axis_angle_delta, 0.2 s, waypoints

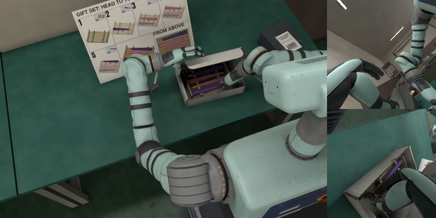R 424 -79 41, 33 -28 -90, 7 96 -28, 7, tips 13 28 104, 17 48 106, 3 47 105. L 460 69 210, -7 -82 -57, 5 57 -82, 60, tips 13 -3 104, 18 -76 105, 4 -76 105. Base. Camera -75 312 1065, 42 -9 -90, -32 -95 -5

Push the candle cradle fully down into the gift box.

right position: -0.7 0.1 2.1; rotation: -0.21 0.82 -0.53 0.1; gripper: 0.8; thumb: 0.0 0.0 0.0; index: 0.0 0.1 0.0; middle: 0.0 0.2 0.0
left position: 0.0 0.0 0.0; gripper: 5.9; thumb: 0.0 -0.1 0.0; index: 0.0 0.0 0.1; middle: -0.1 0.1 0.0
